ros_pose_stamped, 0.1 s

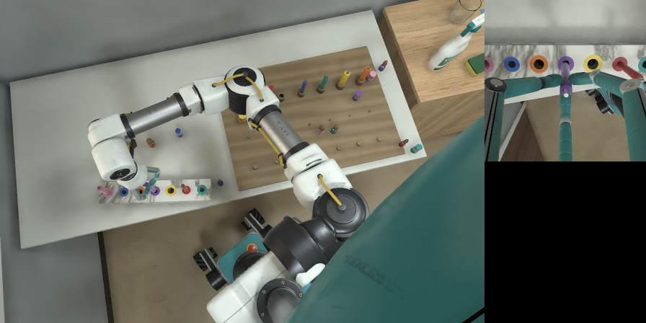R 438 101 132, 0 0 -100, -92 -40 0, 9, tips 0 -10 199, 10 6 199, -9 6 199. Base. Camera 91 1 1212, 20 -16 -97, -62 -79 0
pose: {position: {x: 0.4381, y: 0.1007, z: 0.1325}, orientation: {x: 0.837, y: -0.547, z: -0.001, w: 0.001}}
gripper: {position: 0.0090}
thumb: {thumb_x: 0.0000, thumb_y: -0.0102, thumb_z: 0.1985}
index: {index_x: 0.0101, index_y: 0.0057, index_z: 0.1991}
middle: {middle_x: -0.0093, middle_y: 0.0057, middle_z: 0.1992}
base: {forward: 0.0000, left: 0.0000, turn_left: 0.000}

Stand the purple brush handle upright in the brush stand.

pose: {position: {x: 0.4382, y: 0.1000, z: 0.1237}, orientation: {x: 0.837, y: -0.547, z: 0.003, w: 0.007}}
gripper: {position: 0.0000}
thumb: {thumb_x: 0.0000, thumb_y: 0.0016, thumb_z: 0.1946}
index: {index_x: -0.0092, index_y: -0.0039, index_z: 0.1911}
middle: {middle_x: 0.0104, middle_y: -0.0034, middle_z: 0.1904}
base: {forward: 0.0000, left: -0.0002, turn_left: 0.000}
